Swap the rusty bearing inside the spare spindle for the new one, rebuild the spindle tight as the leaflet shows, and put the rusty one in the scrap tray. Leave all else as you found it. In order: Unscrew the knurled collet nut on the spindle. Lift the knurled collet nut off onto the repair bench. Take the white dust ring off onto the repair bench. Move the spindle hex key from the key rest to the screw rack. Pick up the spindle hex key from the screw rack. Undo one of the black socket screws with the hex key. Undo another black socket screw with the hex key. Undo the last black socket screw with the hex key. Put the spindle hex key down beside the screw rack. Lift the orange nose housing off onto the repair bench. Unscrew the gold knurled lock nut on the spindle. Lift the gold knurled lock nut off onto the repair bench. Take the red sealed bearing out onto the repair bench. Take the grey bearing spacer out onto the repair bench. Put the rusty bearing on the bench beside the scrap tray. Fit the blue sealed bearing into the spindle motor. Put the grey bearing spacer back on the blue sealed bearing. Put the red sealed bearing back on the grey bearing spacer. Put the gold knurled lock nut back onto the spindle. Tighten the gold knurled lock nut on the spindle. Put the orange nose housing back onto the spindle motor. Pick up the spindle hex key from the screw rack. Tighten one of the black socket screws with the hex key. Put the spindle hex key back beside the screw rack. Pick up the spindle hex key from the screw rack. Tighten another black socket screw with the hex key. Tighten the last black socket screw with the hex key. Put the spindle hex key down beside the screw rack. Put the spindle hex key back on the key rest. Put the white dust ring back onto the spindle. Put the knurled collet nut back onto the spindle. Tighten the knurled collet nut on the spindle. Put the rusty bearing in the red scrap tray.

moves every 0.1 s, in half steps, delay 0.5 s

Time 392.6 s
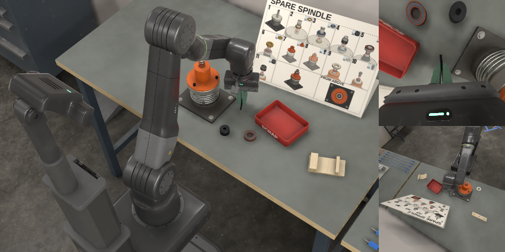C551 R518830534500600500402500521005e471705489

R478388514498478501500
R468384524497474500500
R457390533497470500500
R445404541496470501500
R436418549496470501500
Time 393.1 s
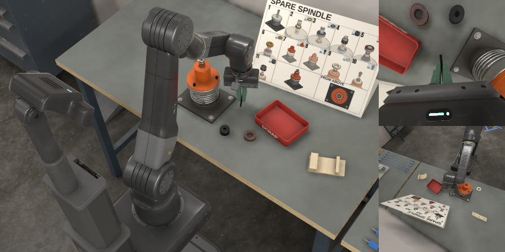C551 R518826534500600500402500519005e469703485

R429438555498470501500
R423456560498468501500
R418478564497468500500
R416498565497468500500
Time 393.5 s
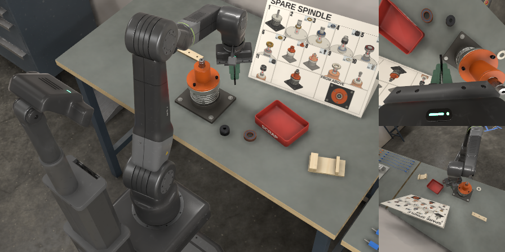C551 R511800539501600498400501499005e460698475

R413522568498468501500
R413544568498466501500
R418564564499466498500
R424580559499466498500
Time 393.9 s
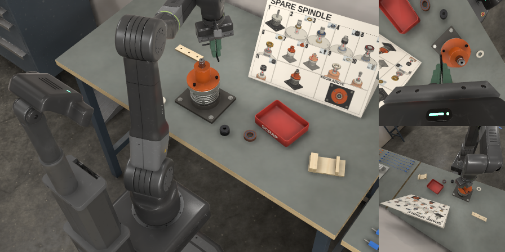C551 R496785551501600496403500476005e455698475

R433594551500468500500
R444604545500470500500
R457610533500472500500
R470610523500476500500
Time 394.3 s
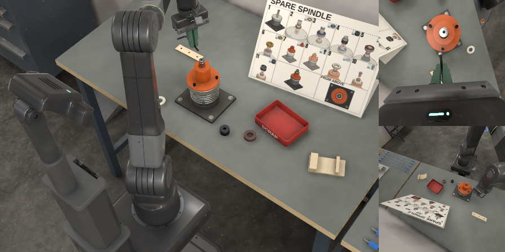C551 R478789566503600494412500453005e450701486

R483594511500484500500
R494572502500490500500
R499550498
R500532497
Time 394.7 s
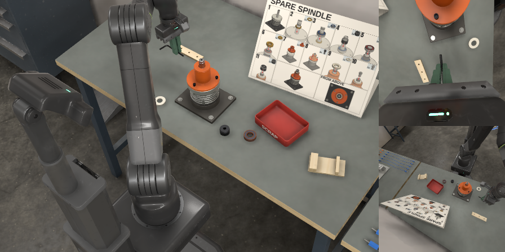C551 R463809578506600493426500433005e445708501

R500514497
R502502499
hold
hold
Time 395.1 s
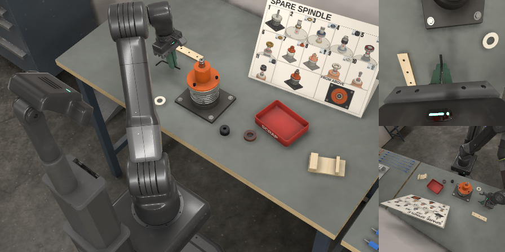C551 R458829581507600493435499424005e442715512

hold
hold
R502500496491500486507
R502500496482500476500
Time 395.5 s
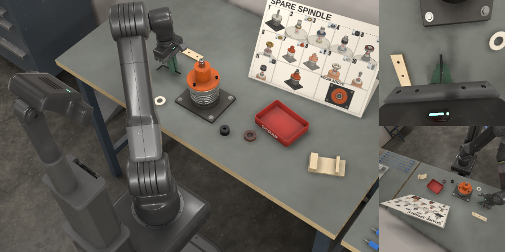C551 R458834581507600494435499424005e442717514

R500498497478500471500
R502496496475500471500
R502498496475500471500
R500500497475500471500
R500500497475500471507
R500500497475500471500
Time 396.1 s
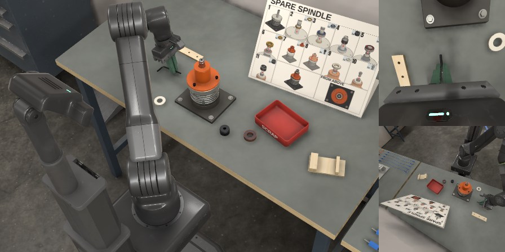C551 R459834581515598487435500424005e440719517

R502500496475500471500
R502500496475500471500
R502500496475500471500
R502500496479500476500
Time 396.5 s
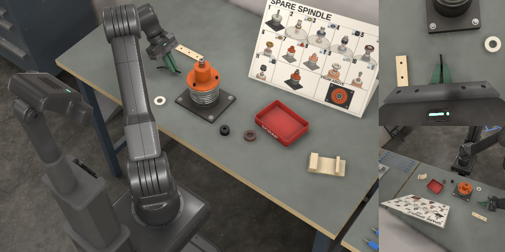C551 R459834581535589471436500424005e434727524

R500500497495500494500
R500498497513500515500
R502498496522500526500
R500498497525500529500
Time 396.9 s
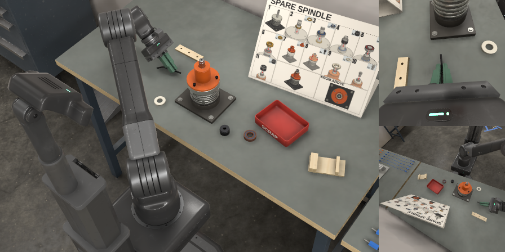C551 R459834581551575458436500423005e428737532

R499498498525500529500
R499498498525500529500
R499498498523500527500
R500498500523500527500
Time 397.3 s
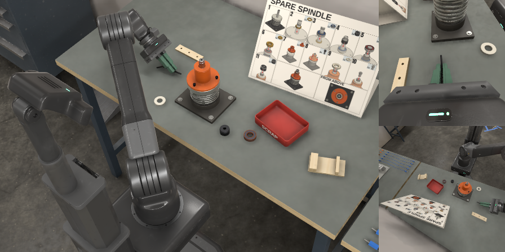C551 R459834581556568453436500423005e427740534

R500498500525500529500
R500498497523500527500
R500498497514500517500
hold
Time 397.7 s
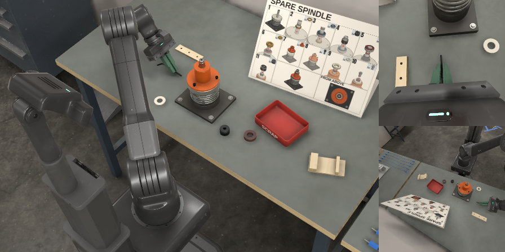C551 R459834581540585467436500423005e432729526

hold
hold
R500498497500500500490
hold
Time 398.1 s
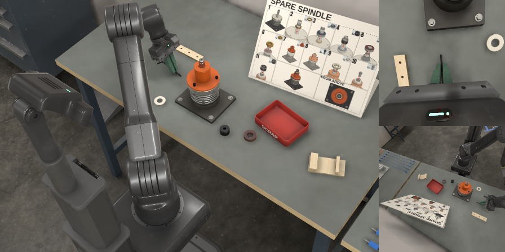C551 R459834581521596482436500423005e438721519

R500490497
R500480497
R500474497
R500476497
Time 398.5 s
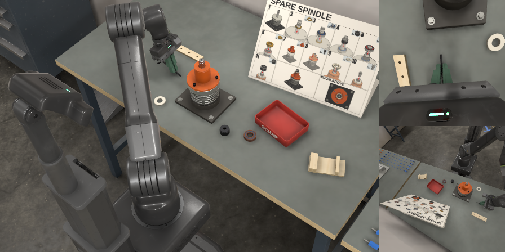C551 R459834581519597484436500423005e439720518

R500484497
hold
hold
hold
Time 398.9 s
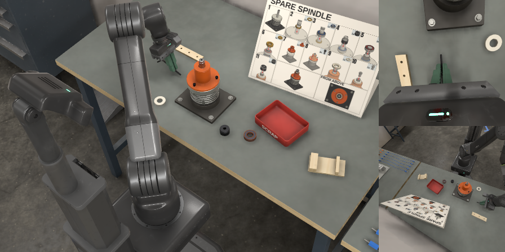C551 R459832581519597484436500423004e439720517

R502494512511528509500
R505488525520556517500
R507486530525568518500
R506488529529570515500
R505486527532570513500
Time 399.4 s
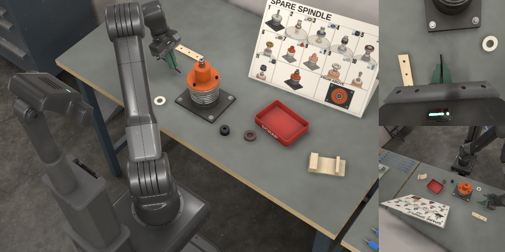C551 R459829581519597484436500423004e439719516

R508486525532568510500
R509488526532568504500
R512488527533570498500
R513488525532570494500
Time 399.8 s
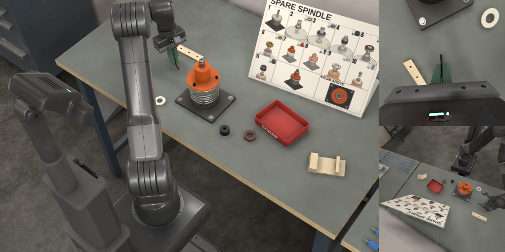C551 R460827587504600494411501454004e443717515

R514488522532570491500
R515488521531570487500
R518488519528570484500
R518490519527570480500
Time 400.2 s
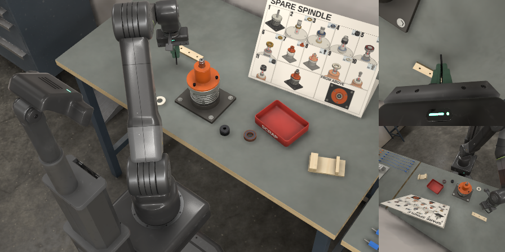C551 R461825592500599514400501498004e445714510

R520488517525570477500
R521488516521570475500
R521488516518570472500
R522490513513570468500
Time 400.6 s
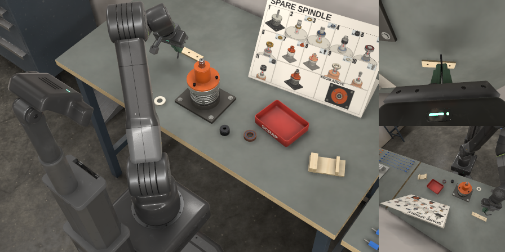C551 R465823598522592532416501555004e442712507

R520492512508570467500
R519500510504570468500
R514512507501564470500
R508524501500540482500
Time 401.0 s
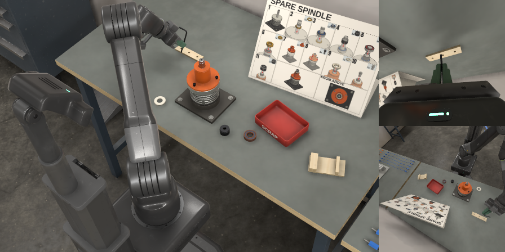C551 R469821602553580526454501589004e437717513

R503528497499514493500
R500516494
R499506496500500500500
hold
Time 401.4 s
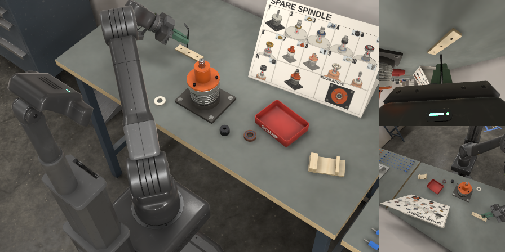C551 R473820605575566501498501600004e431732528

hold
hold
hold
R502496499
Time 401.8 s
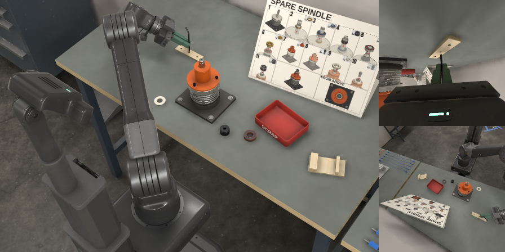C551 R473825605579559487516500599004e430742536

hold
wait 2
R500500497
R499502496
R499502496
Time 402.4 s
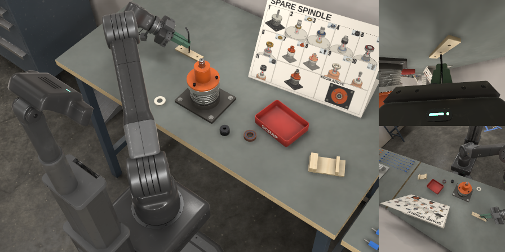C551 R474825606579559486517500599004e430742536

R500500497
hold
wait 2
R500500497503498500500
R499502498
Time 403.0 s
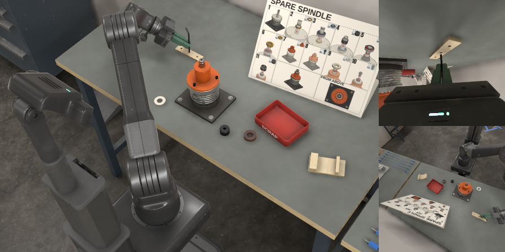C551 R473825605579559486516500599004e430742536

R500504497
R500508497
R500510497
R500510497
R500506497
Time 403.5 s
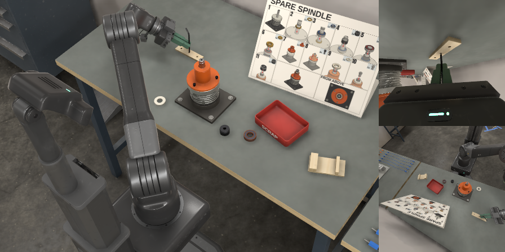C551 R474826605579559488516499599004e430742536

hold
hold
hold
R500498497500500500534
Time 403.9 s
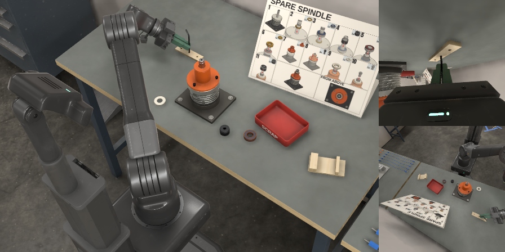C551 R473828605579559488516499599004e430743536

hold
hold
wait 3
R490498501
R464498504
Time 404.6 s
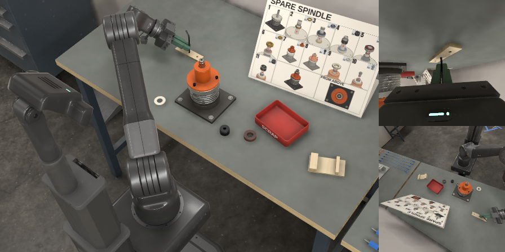C551 R473829605579560488516499599004e430743536

R437498509501494504500
R419496516502480512500
R417492520501464520500
R426484524499450530500
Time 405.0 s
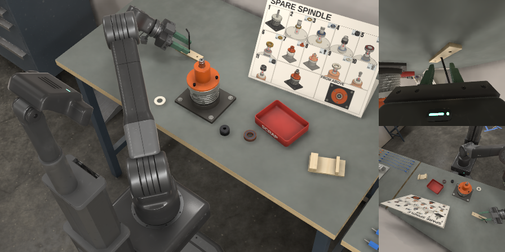C551 R473829605579559488516499599038e430743536

R440474525496440535500
R455466525493436538500
R471460522488436536500
R487456519484436534500
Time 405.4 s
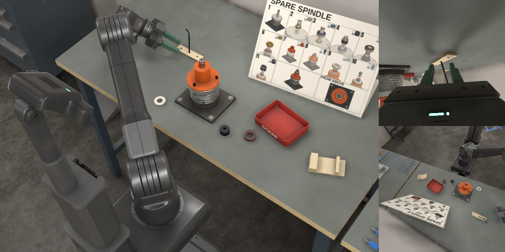C551 R461829608578563493509500600038e424743535

R499456514480436532500
R512460508476436528500
R521464503474434525500
R526468499470434523500
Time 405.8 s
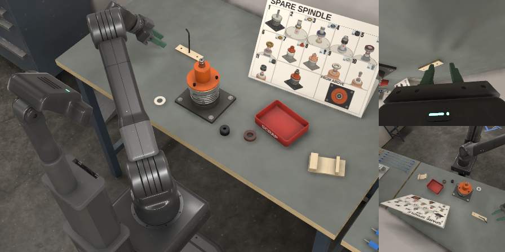C551 R448824614558579519468500595038e424730525

R533472496467436520500
R539476493465436514500
R543478489465434508500
R551480486464434504500
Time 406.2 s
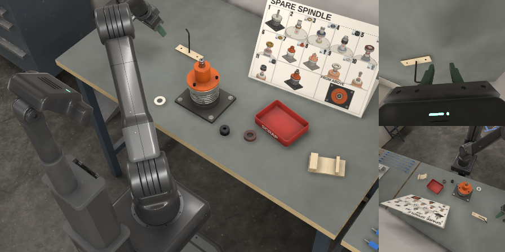C551 R447815617526593527428500569038e432721518

R557486483463438500500
R560498484466442497500
R551512483472450495500
R534524482481466496500
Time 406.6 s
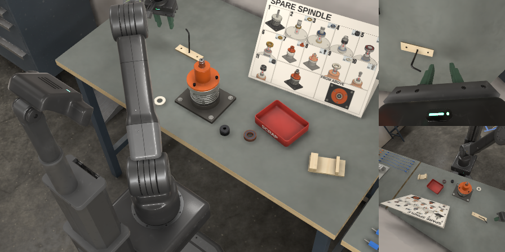C551 R454809617503599511404500528038e441724522

R517526486489482496500
R506514492
R502504496499498498500
hold
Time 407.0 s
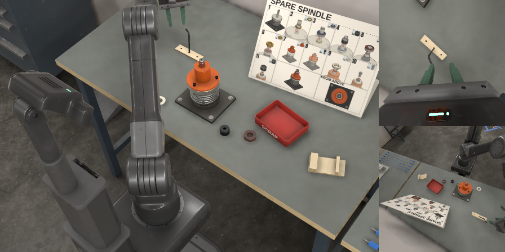C551 R464807615501599488401500487038e447736533

hold
R506492498504532499496
R513486497506564498500
R517484496505576496500
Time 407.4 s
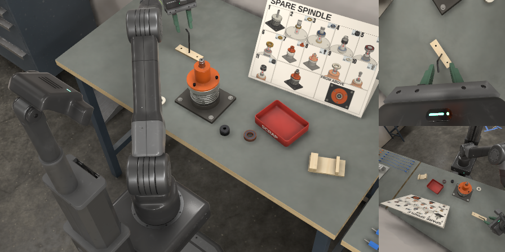C551 R470812612508597477406499466038e448740536

R515488496503576497500
R513492497503572497500
R515496496503564497500
R508506494503542497500
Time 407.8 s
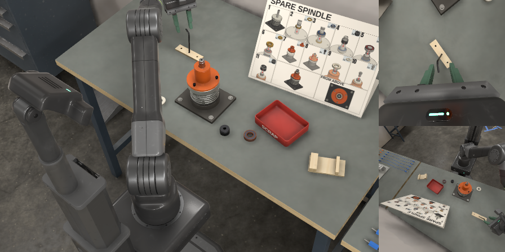C551 R471811612506597477404500474038e448740536

R502514493502522499500
R499510496
R500504497500502500500
R500498497
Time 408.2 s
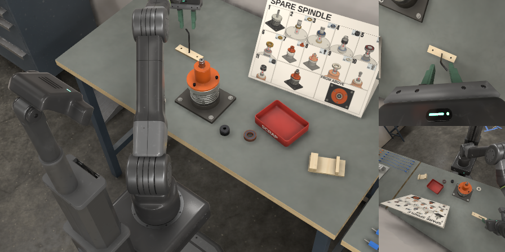C551 R474809612496598479404503529034e453740535

hold
R500496497501494502500
R499490498504466505500
R497484500508438509500
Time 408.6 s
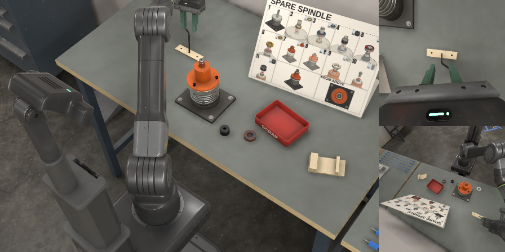C551 R475811611493598481413503548034e454739534

R496482498509428511500
R496488495506432510500
R496504495504450507500
R498516494501468504500
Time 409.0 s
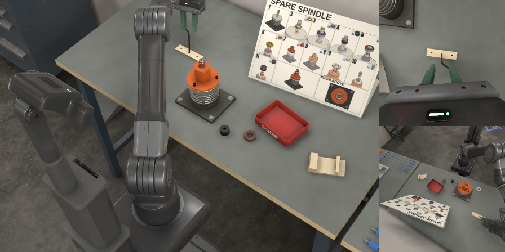C551 R475811611493598481410502544034e454738534

R498512494500484503500
hold
R500498497
hold
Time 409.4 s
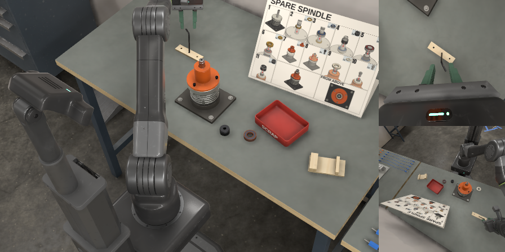C551 R474809611495598483400494496034e453736533

R500502497500498500486
R500516497498484504500
R499532496498472507500
R499540493498476507500
R498538491500484506500
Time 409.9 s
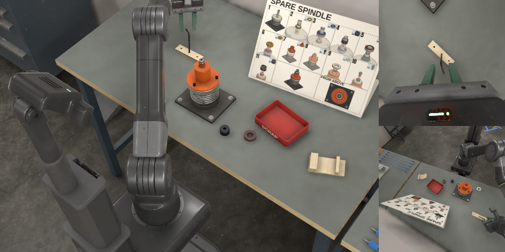C551 R474811611495598483401492486034e453737533

R498530491500492503500
R499520493
R499510493
R499502496500500500500
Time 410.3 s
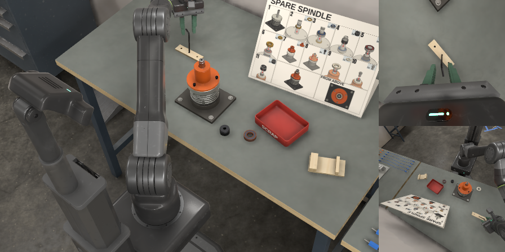C551 R474816611494598481404489473021e453739534

R500498497
hold
R500498497500500500480
hold
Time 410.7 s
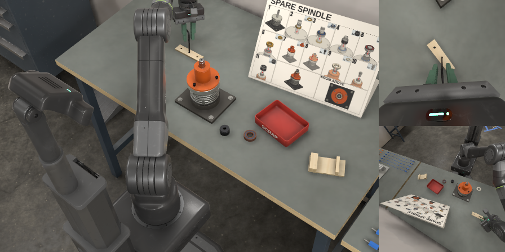C551 R473822610493598480406487468020e453740535

hold
hold
hold
hold
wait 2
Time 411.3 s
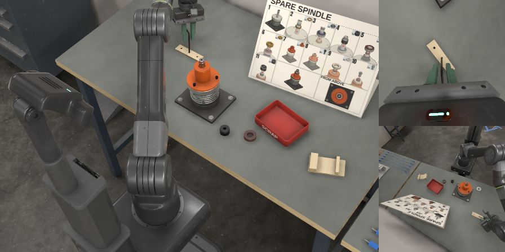C551 R473823610493598479406487468020e453740535

R502494499
R501482502
R503468503
R504464505
R503466503
R501480502
hold
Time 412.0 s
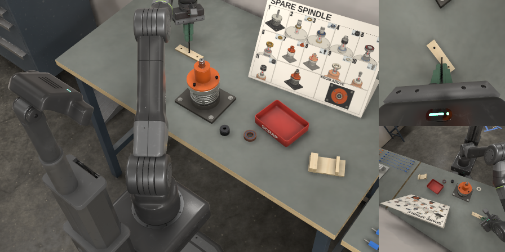C551 R473823610493598479406487468004e453740535

R500498497
hold
R499496493500498500500
R495484473503488500500
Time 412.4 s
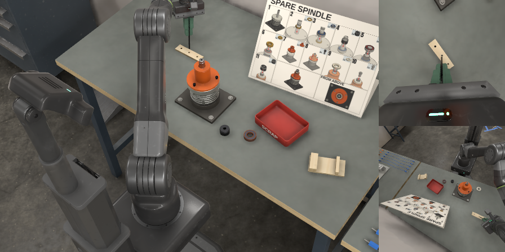C551 R474816611493598479406487468004e454740535

R487468448504476499500
R481448419506460498500
R480442399507444499500
R487438388508430501500
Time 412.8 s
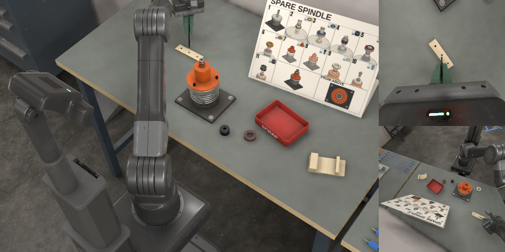C551 R474815611493598479406487468004e454740535

R493438386508424501500
R498442386510420502500
R504444384510416505500
R513448382508416506500
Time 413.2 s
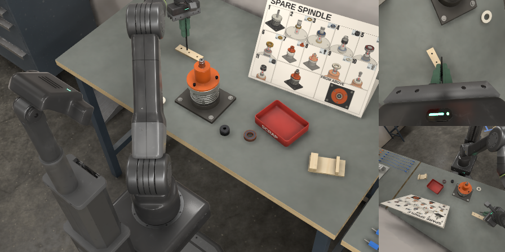C551 R471808599498598482416489447004e451727525

R518452382505420506500
R524458383505426506500
R528466385504432507500
R527482401502448506500
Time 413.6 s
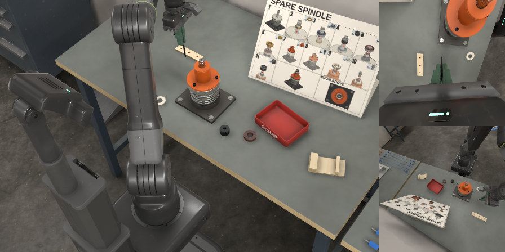C551 R469795574505599491459494409004e448707499

R522500424500462506500
R514518454500476503500
R508526478498488501500
R502520493
